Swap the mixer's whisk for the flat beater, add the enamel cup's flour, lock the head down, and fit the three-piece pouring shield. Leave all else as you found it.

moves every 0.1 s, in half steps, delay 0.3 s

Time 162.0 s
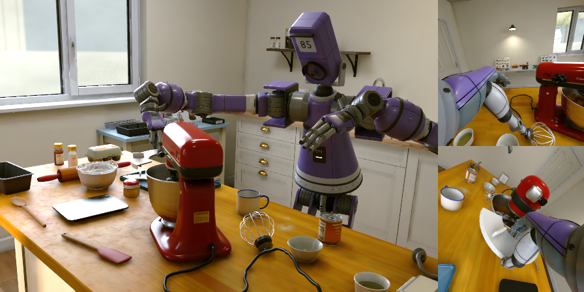C514 R448595619498600490544492411054t514512624i524581625m506581625r489543556e482564699 L562570548438578500543534584096t515512623i521395625m504394626r488393622e672570577

R511500484
R505500494
hold
hold
hold
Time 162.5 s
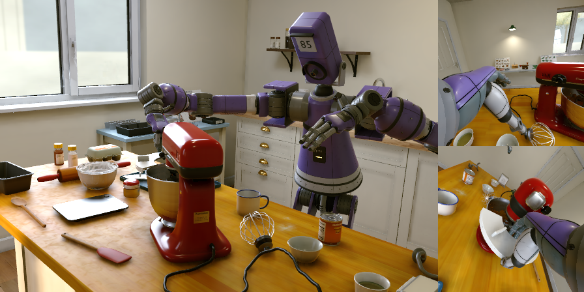C514 R453595611498599490545492411054t515512624i524581625m506581625r489543556e482564693 L562570548438578500543534584096t515512623i521395625m504394626r488393622e672570577

hold
hold
hold
hold
hold
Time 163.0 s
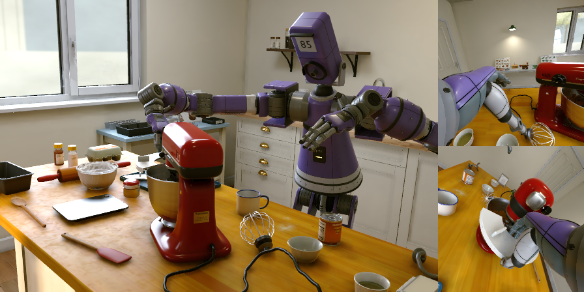C514 R453595611498599490545492411054t515512624i524581625m506581625r489543556e482564693 L562570548438578500543534584096t515512623i521395625m504394626r488393622e672570577

R505504494500500503500
R512508486496500505500
R514512485496502505500
R512512489496502505500
R508512494
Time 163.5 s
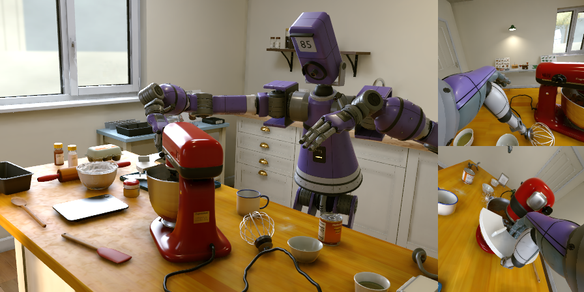C514 R453596610497599490545492411054t515512624i524581625m506581625r489543556e482564693 L562570548438578500543534584096t515512623i521395625m504394626r488393622e672570577

R505512496
R503512498
R502512496
hold
R502504499501500502500t501514499i499493500m500494499
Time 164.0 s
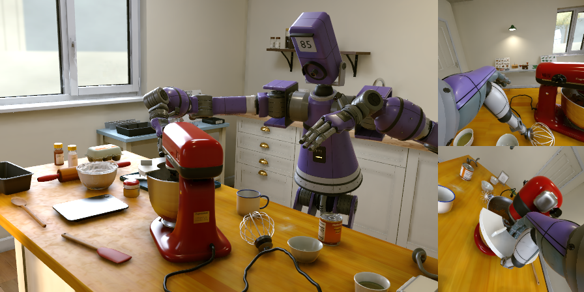C514 R456599608494599488544492411054t515512624i524581625m506581625r489543556e482566695 L562570548438578500543534584096t515512623i521395625m504394626r488393622e672570577

Rt500505500i500498500m500498500
Rt500499500i500501500m500501500
Ri500502500m500502500
R500500500i500501500m500501500
Rt500499500i500501500m500501500
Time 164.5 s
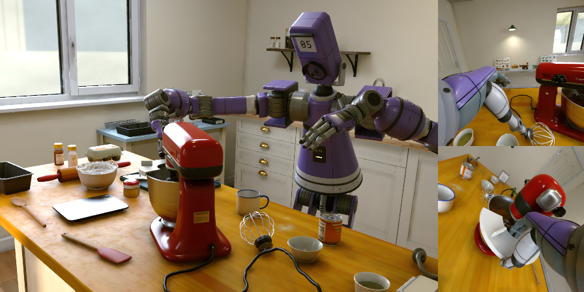C514 R456600607494599488545492411055t515510624i523581625m506580625r489543556e482567695 L562570548438578500543534584096t515512623i521395625m504394626r488393622e672570577

R500498500t500496500i500504500m500504500
Rt500495500i500505500m500506500r500498504
Rt500497500r500499505
Rr501499505
Rr501499506
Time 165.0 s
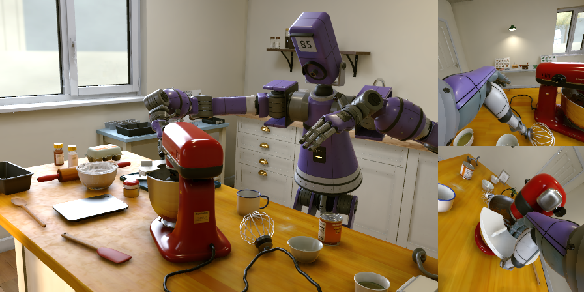C514 R456600607494599488545492411062t515507624i523585625m506584625r489543556e482567695 L562570548438578500543534584096t515512623i521395625m504394626r488393622e672570577

hold
Rr500499504
R498500501
Rt500501500
Rr500500501
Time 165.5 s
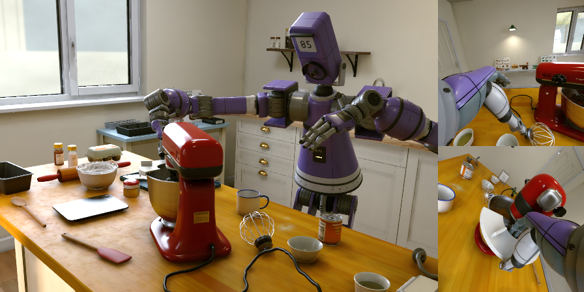C514 R456600608494599488545492411068t515505624i523587625m506588625r490540564e482567695 L562570548438578500543534584096t515512623i521395625m504394626r488393622e672570577

hold
hold
hold
hold
hold
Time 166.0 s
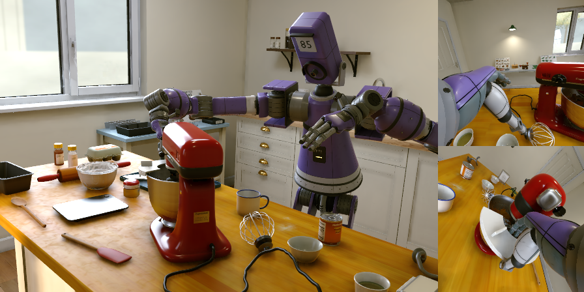C514 R456600608494599488545492411067t515506624i523587625m506588625r490540566e482567695 L562570548438578500543534584096t515512623i521395625m504394626r488393622e672570577

hold
R500492503
R499484506
R497474512499506498500
R497472520498514497500t500503500i500497500m500497500
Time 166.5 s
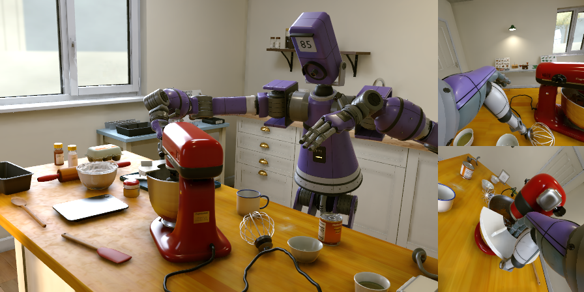C514 R456600608494599488545492411067t515506624i523587625m506588625r490540566e482567695 L562570548438578500543534584096t515512623i521395625m504394626r488393622e672570577

R497474520497524492500i500498500m500499500
R499482516494532489500t500509500i500496500m500496500r500500498
R500488513494536489500t500504500i500496500m500496500r499500500
R501490512494538489500t500503500i500498500m500498500r499500500
R503492510494536489500t500507500i500495500m500495500r500500499
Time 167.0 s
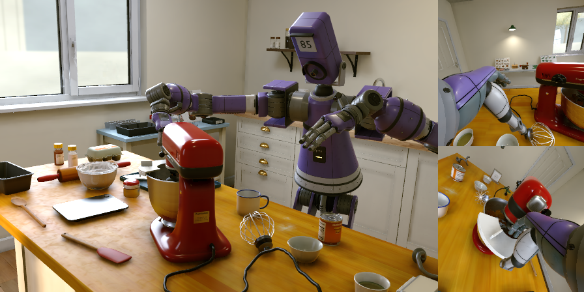C514 R455594611496599487533489406063t515508624i523585625m506586625r490540566e482565700 L562569548437578500543534584096t515512623i521395625m504394626r488393622e672570577

R504492509494536489500t500504500r501500501
R506492508494538489500t500504500i500495500m500495500
R506492508493538488500t500503500i500495500m500495500r500500501
R506492508493536488500t500503500i500495500m500495500
R506494508494536489500t500503500i500495500m500495500
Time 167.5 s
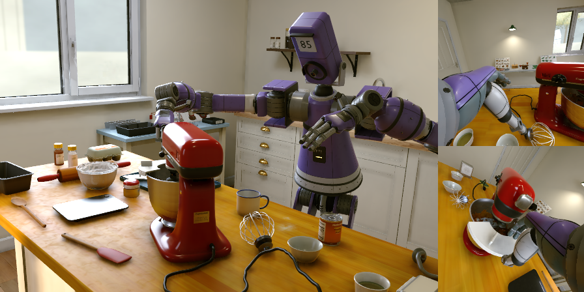C514 R456591614500599483498483401048t515517624i523579625m506580625r490540565e483564711 L562570548437578500543534584096t515512623i521395625m504394626r488393622e672570577

R506494508496538488500t500504500i500496500m500495500
R508494507496538488500i500498500m500499500
R509494506494538489500t500501500i500498500m500499500
R509496506494538489500t500501500m500499500
R508496504494536489500t500508498i500496499m500495499r500500498
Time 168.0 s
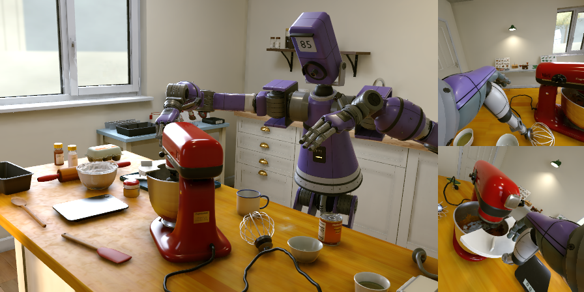C514 R458589616504597477463480409037t515521624i523572625m506573625r490540566e484563718 L562570548438578500543534584096t515512623i521395625m504394626r488393622e672570577

R508496504494536489500t500501500i501500500m500499500r501500500
R510496503493538488500t500504500i500498500m500498500r500500499e501492504
R510496503493538488500t500498501i500500501r500500501
R511496502494538489500t500503500i500498500m500498500
R511498502496538488500t500499500i500499500m500499500
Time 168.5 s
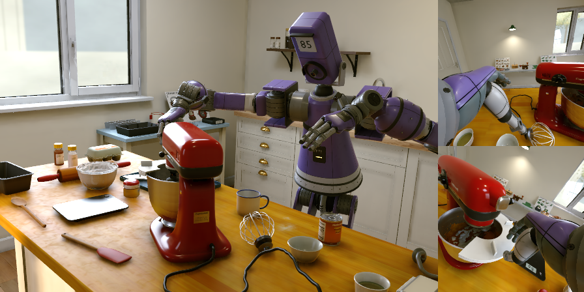C514 R460588617505596471433481428030t515525624i524570625m506570625r490540565e485563722 L562570548438578500543534584096t515512623i521395625m504394626r488393622e672570577

R510498500496536488500
R512498499494536489500t500499500
R513500498494538489500
R512502496496538488500
R511502494496536488500
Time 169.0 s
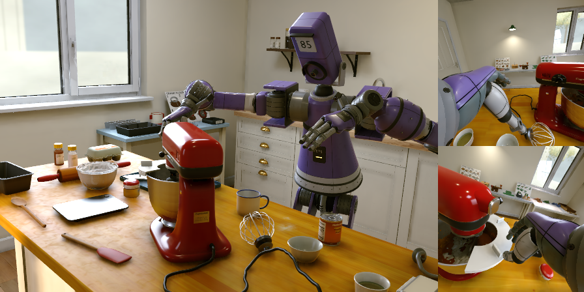C514 R462587617504594465411487456029t515525624i524568625m506569625r490540566e485562720 L562570548438578500543534584096t515512623i521395625m504394626r488393622e672570577

R510502493496536491500m500501500
R510504493496534491500t500504500i500498500m500499500r500500499
R507506492496532491500t500501500i500499500r500500501
R504506492497524492500t500504500i500498500m500498500r500500499
R502504493499514496500t500499500i500501500m500500501r500500501
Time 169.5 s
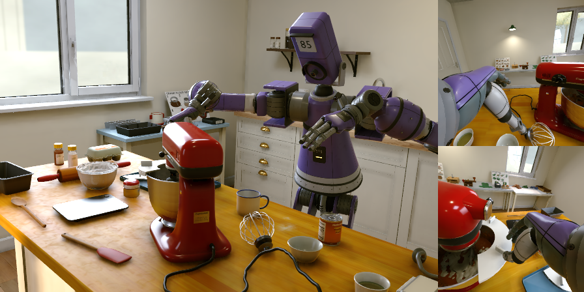C514 R465588616500591460401495489029t515525624i524568625m506569625r490540566e483563713 L562570548438578500543534584096t515512623i521395625m504394626r488393622e672570577

hold
R502500499500502500500
R500500500
Rt500499500m500500499
hold
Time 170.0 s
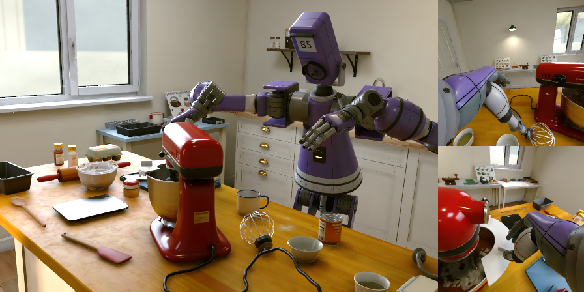C514 R466589614498591458400500504026t515527624i524568625m506568626r490540566e482564706 L562570548438578500543534584096t515512623i521395625m504394626r488393622e672570577

hold
hold
hold
hold
hold
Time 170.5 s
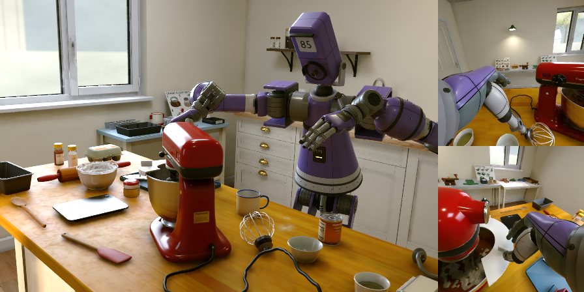C514 R466589614498591458400500505028t515526624i524568625m506568625r490540566e482564706 L562570548438578500543534584096t515512623i521395625m504394626r488393622e672570577

hold
hold
hold
hold
hold
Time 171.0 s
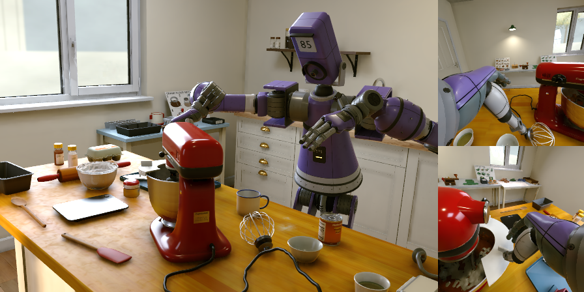C514 R466589614498591458400500504028t515526624i524568625m506568625r490540566e482564706 L562570548438578500543534584096t515512623i521395625m504394626r488393622e672570577

hold
hold
hold
hold
hold
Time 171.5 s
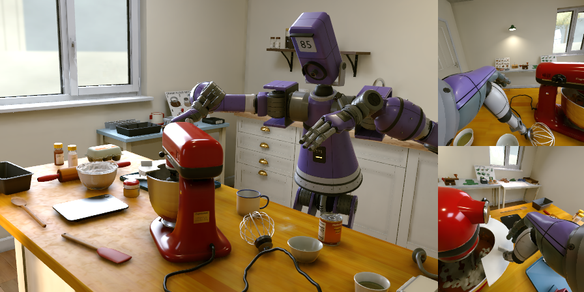C514 R466589614498591458400500504028t515526624i524568625m506568625r490540566e482564706 L562570548438578500543534584096t515512623i521395625m504394626r488393622e672570577

hold
hold
hold
hold
hold
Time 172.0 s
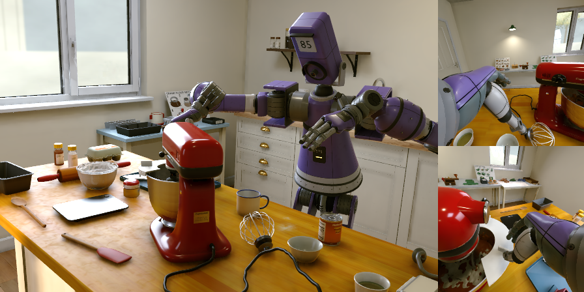C514 R466589614498591458400500504028t515526624i524568625m506568625r490540566e482564706 L562570548438578500543534584096t515512623i521395625m504394626r488393622e672570577

hold
hold
hold
hold
hold
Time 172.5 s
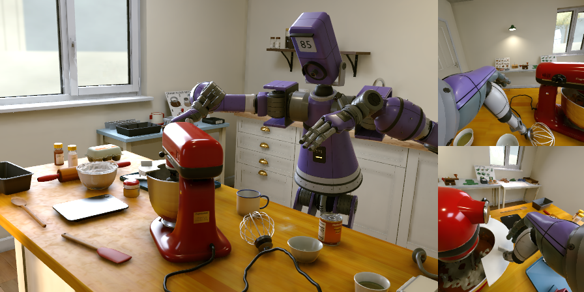C514 R466589614498591458400500504028t515526624i524568625m506568625r490540566e482564706 L562570548438578500543534584096t515512623i521395625m504394626r488393622e672570577

hold
hold
hold
hold
hold
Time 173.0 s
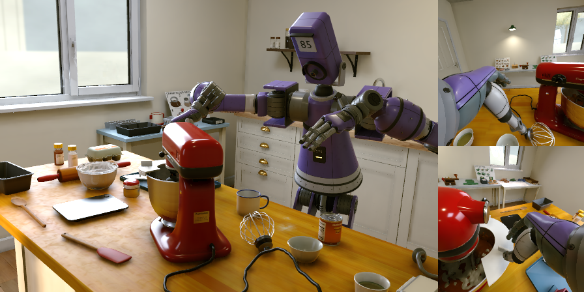C514 R466589614498591458400500504028t515526624i524568625m506568625r490540566e482564706 L562570548438578500543534584096t515512623i521395625m504394626r488393622e672570577

hold
hold
hold
hold
hold
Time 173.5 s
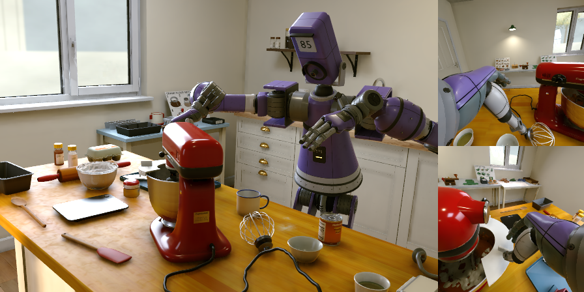C514 R466589614498591458400500504028t515526624i524568625m506568625r490540566e482564706 L562570548438578500543534584096t515512623i521395625m504394626r488393622e672570577

hold
hold
R498512494502500499500t500501500i500498500m500499500
R498524487504500499500t500502500i500499500r500500499e499500486
R498528484504500499500t501508498i500496499m500497499r500500498
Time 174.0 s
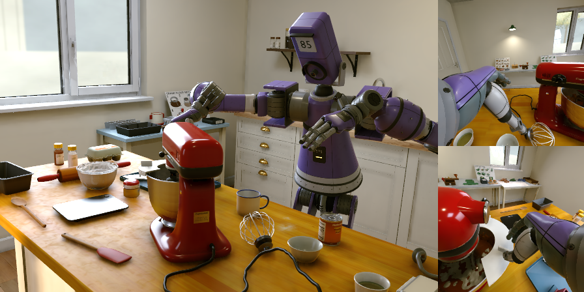C514 R466589614498591458400500504028t515526624i524568625m506568625r490540566e482564706 L562570548438578500543534584096t515512623i521395625m504394626r488393622e672570577

R498524487504500499500t500504500i500496500m500496500r500500499
R500522493t500503500i500496500r500500501
R501516494m500497501r500500501
Rt500502500m500499500
R499502498t500508498i499496499m500497499r500500498
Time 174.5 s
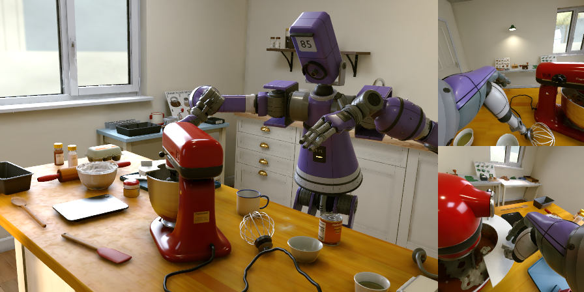C514 R466594612499592461400500504019t515531624i524564625m506565625r490540565e482564703 L562570548438578500543534584096t515512623i521395625m504394626r488393622e672569577

Rt499500500i500499500m500499500r500499500
R500500500t500503499i500498499m500497499r500500499
Rt500497502i501500501m500500501r500500501
Rt500501501i500497501m500496501
Rt500502501
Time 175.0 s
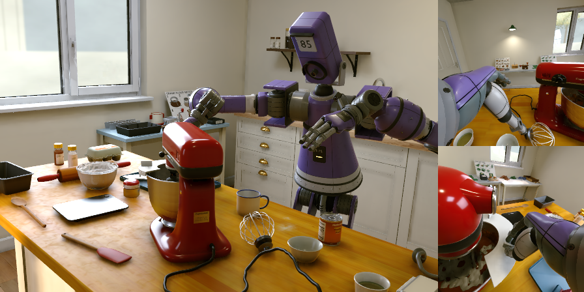C514 R466596611499592461400500504012t515534623i523561625m506562625r490540565e482565703 L562570548438578500543534584096t515512623i521395625m504394626r488393622e672569577

Rt500505500i500494500m500495500
Rt500505500i500494500m500494500
Rt500505500i500493500m500494500
Rt500500499i500499499m500497500
Rt501507498i499495498m500498498r500500499
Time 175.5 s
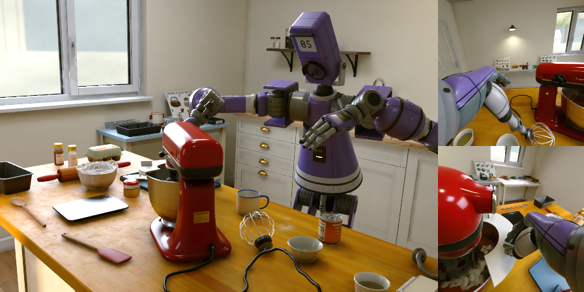C514 R466596611499592461400500504005t515537624i524557626m506557626r490540566e482565703 L562570548438578500543534584096t515512623i521395625m504394626r488393622e672569577

Rt501514494i498493496m500495496r500500497
Rt502519493i498491497m500494496
Ri498491496r500500497
Rm499493497r500500497
hold
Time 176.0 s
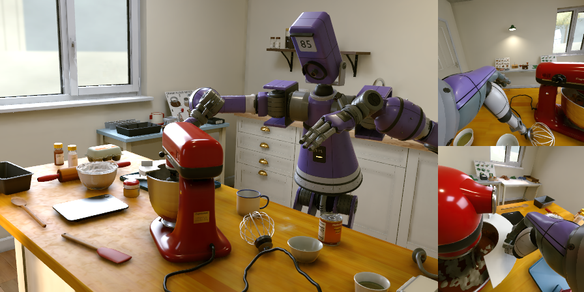C514 R466596611499592461400500505002t515538624i524554626m506554625r490540564e482565703 L562570548438578500543534584096t515512623i521395625m504394626r488393622e672569577

Rr500500497
hold
Rr500501497
hold
hold
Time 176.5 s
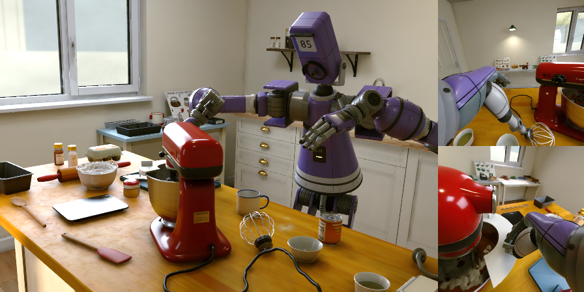C514 R466596611499592461400500505001t515538624i524554625m506554625r490540560e482565703 L562570548438578500543534584096t515512623i521395625m504394626r488393622e672569577

Rr500501498
hold
hold
R497500500500498500500
R493500498500494500500
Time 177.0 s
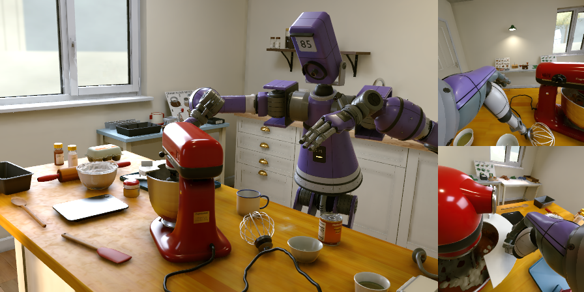C514 R466596611499592461400500505001t515538624i524554625m506554625r490542557e482565703 L562570548438578500543534584096t515512623i521395625m504394626r488393622e672569577

R489500496500488500500
R482500493500484500500
R478500491498478501500
R474500489498474501500
R473500487500472500500
